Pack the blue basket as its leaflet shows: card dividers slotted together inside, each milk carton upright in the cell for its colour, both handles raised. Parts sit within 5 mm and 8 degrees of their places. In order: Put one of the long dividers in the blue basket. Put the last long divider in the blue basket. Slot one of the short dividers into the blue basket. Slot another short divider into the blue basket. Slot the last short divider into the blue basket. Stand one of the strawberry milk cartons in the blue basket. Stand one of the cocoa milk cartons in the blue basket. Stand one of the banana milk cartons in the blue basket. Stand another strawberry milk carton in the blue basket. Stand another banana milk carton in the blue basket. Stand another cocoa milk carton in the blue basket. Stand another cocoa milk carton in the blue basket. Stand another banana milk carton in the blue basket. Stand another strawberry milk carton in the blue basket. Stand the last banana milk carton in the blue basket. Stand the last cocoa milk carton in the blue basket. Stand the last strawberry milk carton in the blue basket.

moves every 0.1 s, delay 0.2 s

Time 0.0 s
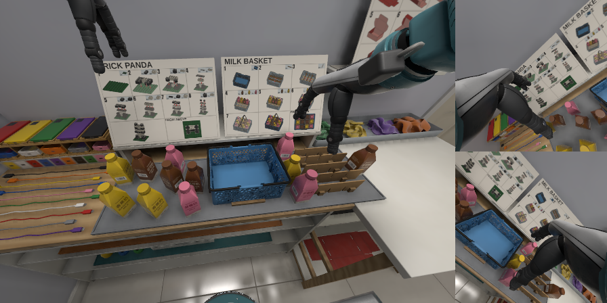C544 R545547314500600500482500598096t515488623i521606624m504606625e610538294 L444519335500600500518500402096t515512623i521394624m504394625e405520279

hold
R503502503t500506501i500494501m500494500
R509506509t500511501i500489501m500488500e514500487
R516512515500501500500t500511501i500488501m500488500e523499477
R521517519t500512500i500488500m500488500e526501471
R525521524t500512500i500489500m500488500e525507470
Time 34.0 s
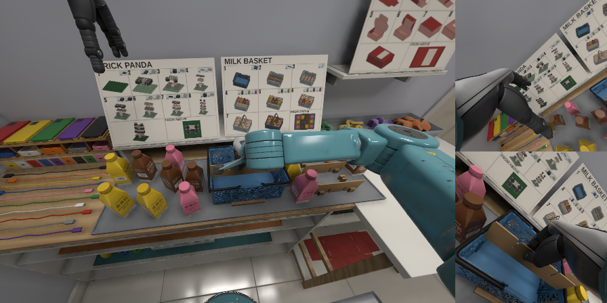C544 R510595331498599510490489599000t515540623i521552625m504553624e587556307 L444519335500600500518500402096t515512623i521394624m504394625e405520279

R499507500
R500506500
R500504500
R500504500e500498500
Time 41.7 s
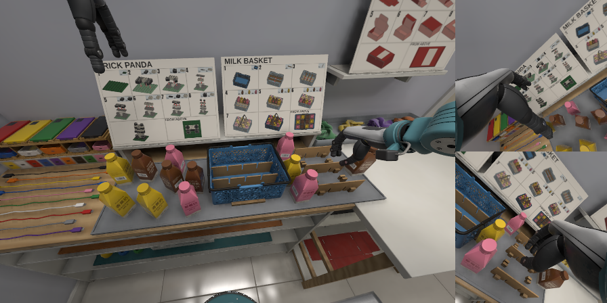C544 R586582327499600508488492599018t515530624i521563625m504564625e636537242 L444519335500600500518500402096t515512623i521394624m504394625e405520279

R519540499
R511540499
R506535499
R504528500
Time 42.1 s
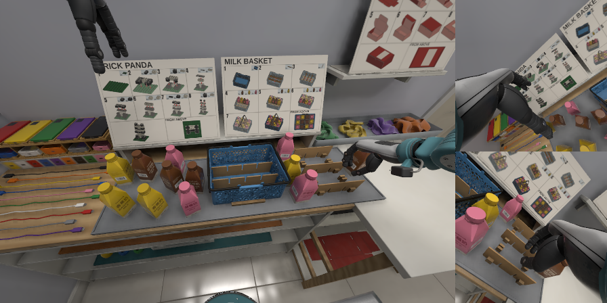C544 R598595326499600508488492599018t515530624i521563625m504564625e636536235 L444520335500600500518500402096t515512623i521394624m504394625e405520279

R503520501
R502511500
hold
R500500500
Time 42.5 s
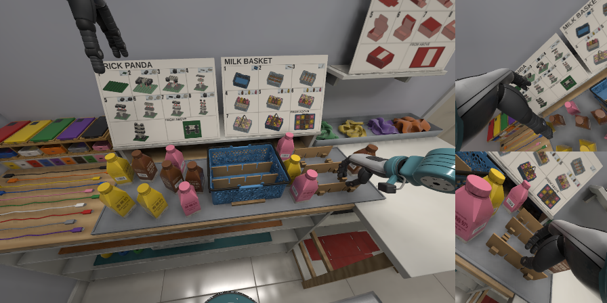C544 R600607326499600508488492599018t515530624i521563625m504564625e636536237 L444520335500600500518500402096t515512623i521394624m504394625e405520279

hold
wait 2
R499503501
R499506501
R500509501
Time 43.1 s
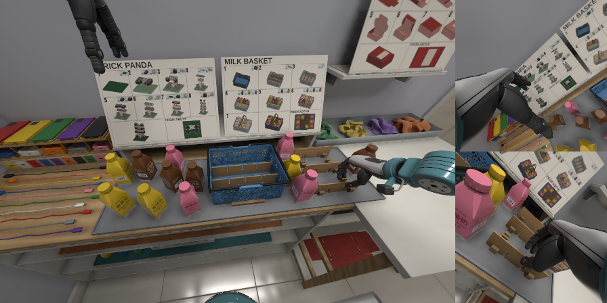C544 R601608326499600508488492599018t515530624i521563625m504564625e636537238 L444520335500600500518500402096t515512623i521394624m504394625e405520279

R500511501
R500512500
R500511500
R500509501
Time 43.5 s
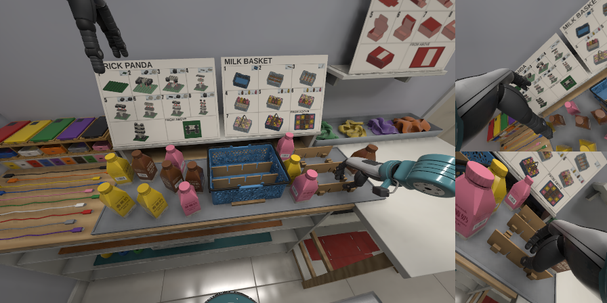C544 R600611327499600508488492599018t515530624i521563625m504564625e636537239 L444520335500600500518500402096t515512623i521394624m504394625e405520279

R500507501
hold
hold
hold
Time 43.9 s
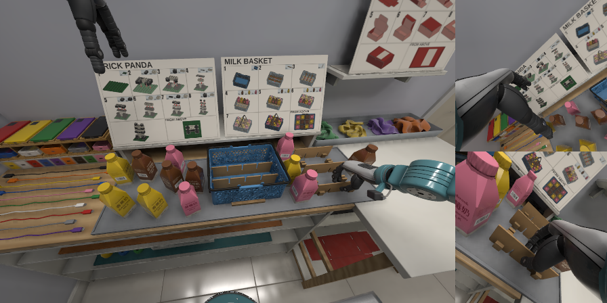C544 R600615327499600508488492599018t515530624i521563625m504564625e636538241 L444520335500600500518500402096t515512623i521394624m504394625e405520279

Rt500504500i500495500m500496500
hold
Ri500494500m500496500
Rt500503500i500494499m500496500
Rt500503501i500494500m500496501
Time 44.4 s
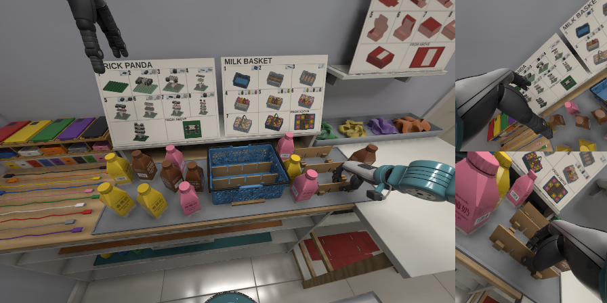C544 R600616327499600508488492599013t515533624i521560626m504561625e636538241 L444520335500600500518500402096t515512623i521394624m504394625e405520279

Ri500495500m500495500
Rt500504500i500495500m500495500
Rt500506500m500494500
Rt500502500i499499500m499500500
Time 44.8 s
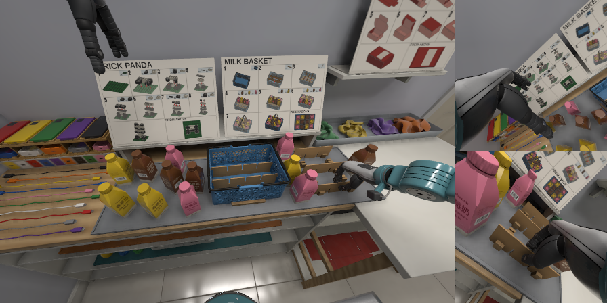C544 R600616327499600508488492599004t515536625i522554626m504556626e636538241 L444520335500600500518500402096t515512623i521394624m504394625e405520279

Rt501512496i499492497m500498498
Rt502522490i498485493m500494496
Rt503529486i498480490m501491495
hold
